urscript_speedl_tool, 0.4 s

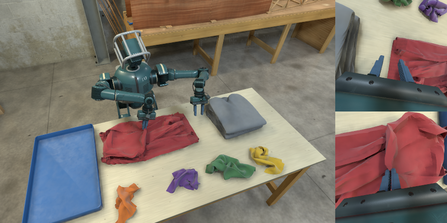R -153 1010 879, -20 94 -28, -92 -28 -28, 4. L 213 977 977, 2 90 -43, -95 -11 -29, 40. Base. Camera 1938, 0 70 71, 100 0 0

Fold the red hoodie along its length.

speedl(in_tool([-0.002, -0.019, 0.016, -0.07, 0.00, 0.01]), a=5) # right
rq_move(255) # right
speedl(in_tool([0.000, 0.000, 0.000, 0.00, 0.00, 0.00]), a=5) # left
rq_move(162) # left
set_base([0.000, 0.000, 0.000])
